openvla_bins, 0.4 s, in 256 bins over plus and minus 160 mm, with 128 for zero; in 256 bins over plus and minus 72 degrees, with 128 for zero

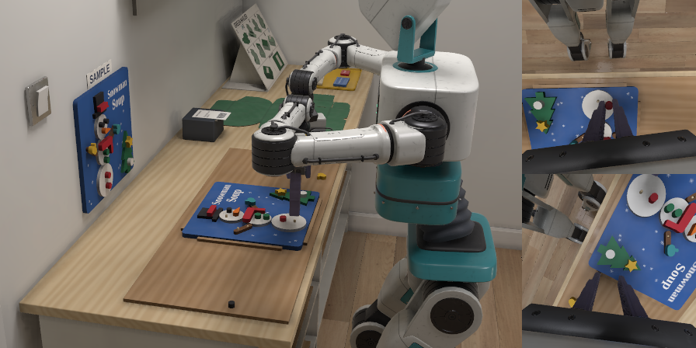R 103 -3 2070, -2 92 40, -99 3 -13, 41. L 83 85 1854, -1 92 39, -9 39 -92, 17. Base. Camera 1701, 1 -92 -40

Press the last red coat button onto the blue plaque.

173 102 194 129 95 113 82 129 127 147 128 128 128 30 128 128 128
